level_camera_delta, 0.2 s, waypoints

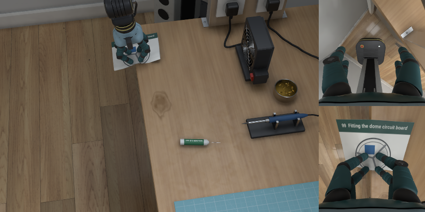R -85 1108 918, 13 99 5, 98 -14 16, 15, tips 18 -15 131, 19 16 132, -19 15 131, -19 -15 131. L 424 1019 1219, 0 100 0, -60 0 -80, 112, tips 19 66 131, 19 -66 131, -19 -66 131, -19 66 131. Camera 1121, -1 83 55, 100 1 0

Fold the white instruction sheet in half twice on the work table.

R496508501505501467499t500500499i500500501m500503501r500500500 L500500499
